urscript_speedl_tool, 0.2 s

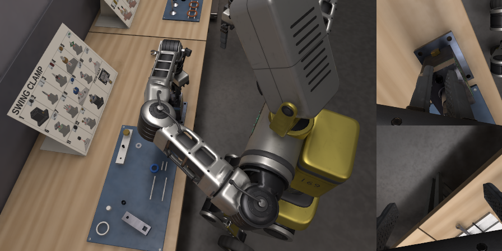R 150 664 765, 0 100 0, -65 0 -76, 110. L -67 788 610, 0 100 0, 66 0 -75, 17. Base. Camera 898, -2 87 50, 100 2 0

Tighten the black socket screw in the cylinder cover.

speedl(in_tool([0.000, 0.000, 0.000, 0.00, 0.00, 0.00]), a=5) # right
rq_move(0) # right
speedl(in_tool([-0.002, -0.010, 0.000, 0.01, 0.00, -2.13]), a=5) # left
rq_move(201) # left
set_base([0.000, 0.000, 0.00])
